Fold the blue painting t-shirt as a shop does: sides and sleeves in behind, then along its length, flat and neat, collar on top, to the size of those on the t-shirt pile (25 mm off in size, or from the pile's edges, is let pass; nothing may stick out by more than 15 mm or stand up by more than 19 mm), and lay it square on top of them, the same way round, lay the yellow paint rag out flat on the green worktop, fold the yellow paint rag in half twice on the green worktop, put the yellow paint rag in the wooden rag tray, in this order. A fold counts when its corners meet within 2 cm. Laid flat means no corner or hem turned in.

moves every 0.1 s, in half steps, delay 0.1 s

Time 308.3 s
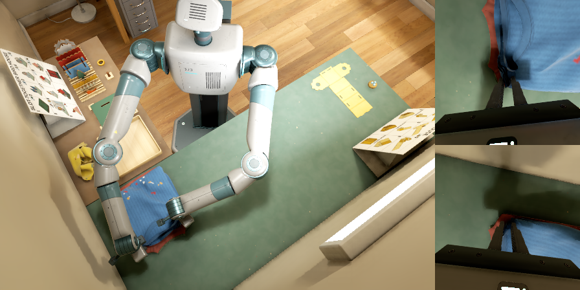C569 R420850259501600499441502581020e402756339 L465850291500600500433500574020e539764331

R515496484489500494500 L516498482494500497500
R515496484490500493500 L518498484496500496500
R515498484490500493500 L518498484496500496500
R516498485490500493500 L516498485
R515494486489500494503 L513496485497500497505
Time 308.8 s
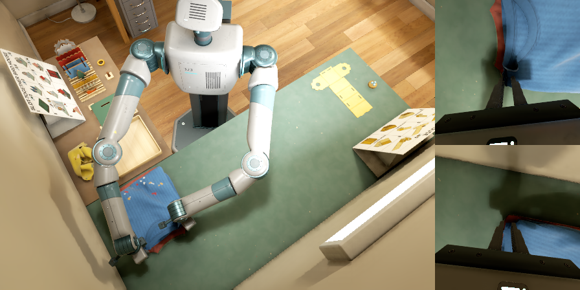C569 R423850255506599492441510580020e400757340 L468850287503600497433504574020e539763331

R513484491 L512486489
R507472496 L506474495
R504466499499500499500 L504466499
R501462504500500500507 L501460501499500501505
R492452515501500501500 L492452515
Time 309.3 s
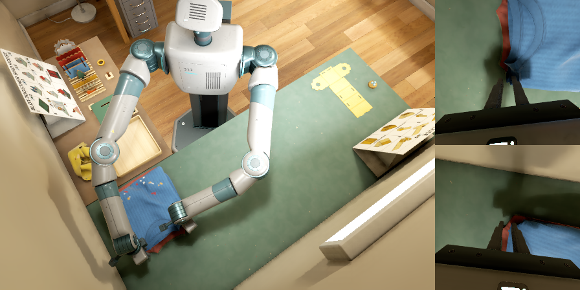C569 R425847253508599489441514580030e398754340 L470846285504600496433505574031e540760330

R482440530504500504505 L482442530501500501505
R473432544507500504500e466448510 L473434542e494482500
R467430550508500506505 L470430547503500503505e490458498
R467430550508500506500 L469432548
R469430548508500506505 L470432547503498503505
